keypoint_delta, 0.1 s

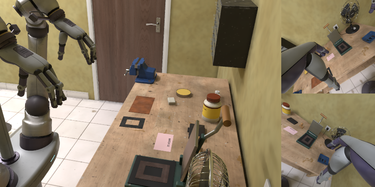R -276 344 636, 0 100 0, 96 0 -27, 106, tips 16 -12 136, 28 115 137, 6 116 138, -18 116 134. L -244 344 931, 0 100 0, -96 0 27, 106, tips 17 12 136, 28 -115 137, 5 -116 138, -18 -116 134. Camera 1635, 0 47 88, 100 -1 0

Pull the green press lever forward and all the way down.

hold
